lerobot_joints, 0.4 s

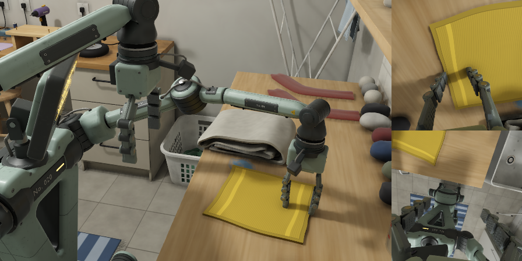R joints 160 23 -116 81 -29 108 -127, 397 -86 268, 0 0 -100, 0 -100 0, 116. L joints 115 11 -116 40 -59 96 -75, 710 138 22, 0 0 -100, -99 17 0, 51. Torso joints 226. Camera 628 -669 629, -20 86 -47, 97 23 2
{"right_j1.pos": 160.3, "right_j2.pos": 22.8, "right_j3.pos": -116.5, "right_j4.pos": 81.4, "right_j5.pos": -29.1, "right_j6.pos": 107.6, "right_j7.pos": -127.2, "right_grip.pos": 100, "left_j1.pos": 114.5, "left_j2.pos": 11.3, "left_j3.pos": -115.8, "left_j4.pos": 40.2, "left_j5.pos": -59.1, "left_j6.pos": 95.7, "left_j7.pos": -74.6, "left_grip.pos": 44, "t1.pos": 226.4}

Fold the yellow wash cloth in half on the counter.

{"right_j1.pos": 160.2, "right_j2.pos": 22.6, "right_j3.pos": -116.5, "right_j4.pos": 81.1, "right_j5.pos": -29.2, "right_j6.pos": 107.7, "right_j7.pos": -127.4, "right_grip.pos": 100, "left_j1.pos": 114.1, "left_j2.pos": 11.4, "left_j3.pos": -115.8, "left_j4.pos": 40.5, "left_j5.pos": -59.0, "left_j6.pos": 95.9, "left_j7.pos": -74.4, "left_grip.pos": 28, "t1.pos": 226.0}
